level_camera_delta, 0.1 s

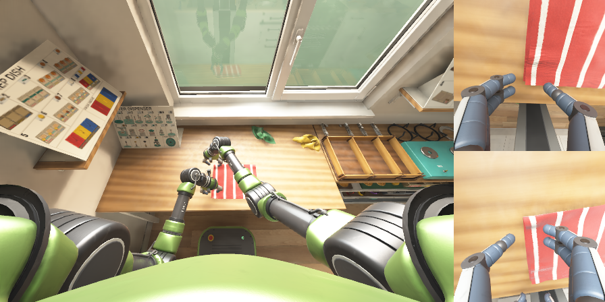R -82 868 443, 7 100 0, 100 -7 -1, 45, tips 0 -32 146, 12 30 147, -12 30 147. L -85 868 265, 4 100 -1, 100 -4 -1, 45, tips 0 32 146, 12 -30 147, -12 -30 147. Base. Head 0 58. Camera 1716, 0 85 53, 100 0 0

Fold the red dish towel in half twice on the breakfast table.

R499505500500500500499t500500500i500501500m500500500 L500505500500500500501t500500500i500500500m500500500 B500500500
